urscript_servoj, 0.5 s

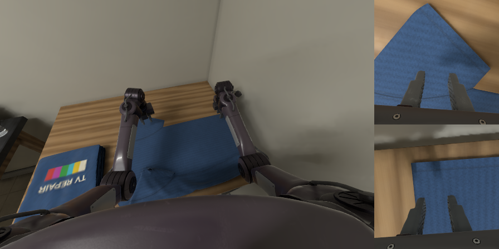R joints 30 7 -10 75 7 -101 77, 609 -252 62, 7 -15 -99, -98 -20 -4, 31. L joints 27 -2 -2 80 -7 -102 30, 593 189 61, 8 1 -100, 34 -94 2, 33. Torso joints 745. Base. Head -5 54. Camera 129 -7 646, 58 -5 -81, -9 -100 0
servoj([0.5299, 0.1145, -0.1705, 1.3155, 0.1238, -1.7646, 1.3454]) # right
rq_move(183) # right
servoj([0.4697, -0.0349, -0.0430, 1.3923, -0.1196, -1.7846, 0.5207]) # left
rq_move(179) # left
set_torso([0.745])
set_base([0.000, 0.000, 0.0000])
set_head([-0.0884, 0.9427])

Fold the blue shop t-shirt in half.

servoj([0.6258, 0.0971, -0.1410, 1.1332, 0.1136, -1.7076, 1.3256]) # right
servoj([0.6998, 0.0160, 0.0482, 1.0139, -0.2191, -1.6803, 0.3207]) # left
set_base([0.000, 0.000, -0.0001])
